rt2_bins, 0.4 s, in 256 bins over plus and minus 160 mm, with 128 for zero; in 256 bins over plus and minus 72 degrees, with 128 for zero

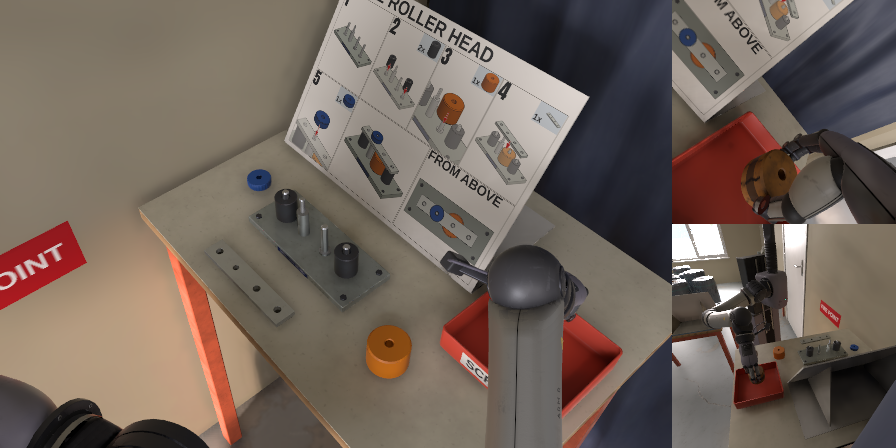R 428 -464 80, 0 0 -100, 84 -55 0, 49, tips 13 9 104, 20 71 105, 5 71 105, -8 36 47. Base. Camera -60 -356 747, 64 19 -75, 28 -96 0

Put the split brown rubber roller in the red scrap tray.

0 127 127 103 128 128 128 146 128 128 128 128 128 128 128 128 128 128 128 128 128 128 128
